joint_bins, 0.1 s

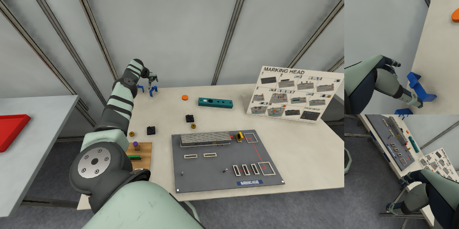R joints 149 36 -66 97 -69 -42 -80, 322 -484 183, 0 0 -100, 57 82 0, 51, tips 12 8 104, 20 71 105, 5 71 105, -8 34 56. L joints 89 51 57 20 32 -34 -82, 579 618 87, 0 0 -100, -99 -17 0, 61, tips 13 11 103, 13 -89 104, 6 -37 63, -8 -34 56. Torso joints 777. Base. Head 40 52. Camera 112 48 654, 47 40 -79, 64 -76 0

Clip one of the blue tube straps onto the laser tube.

128 128 128 128 128 128 128 162 128 128 128 128 128 128 128 128 128 128 128 128 122 128 131 129 124 130 130 193 128 128 128 128 128 128 128 128 128 128 128 128 128 128 128 128 128 128
